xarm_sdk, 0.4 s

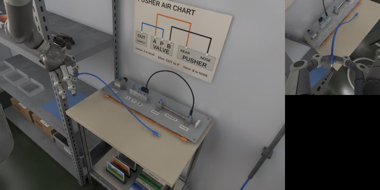R 470 207 217, 55 -19 -81, -57 -80 -20, 4, tips 0 -16 156, 30 126 155, 0 11 159, -30 121 160. Camera 207 -579 752, 50 60 -63, 79 -61 5
arm.set_servo_cartesian([469.7, 206.6, 217.5, -166.5, -33.1, -42.7])
arm.set_gripper_position(23)
arm.move_thumb(0.0, -16.3, 155.9)
arm.move_index(30.3, 126.1, 155.4)
arm.move_middle(0.0, 11.2, 158.8)
arm.move_ring(-30.3, 121.0, 160.4)

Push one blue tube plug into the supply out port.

arm.set_servo_cartesian([528.7, 218.7, 221.6, -163.9, -52.9, -30.7])
arm.set_gripper_position(0)
arm.move_thumb(0.0, -3.8, 148.7)
arm.move_index(30.3, 126.3, 155.2)
arm.move_middle(0.0, -10.6, 144.5)
arm.move_ring(-30.3, 121.2, 160.3)
